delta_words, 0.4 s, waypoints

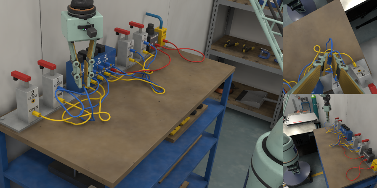R -150 631 1211, 3 100 1, -91 3 -42, 15. Base. Camera 823, 4 48 87, 100 -9 0

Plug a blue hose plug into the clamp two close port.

R left 103 down 22 near 35 tipnear 1 ccw 29 tipleft 2 close 15 B500500500
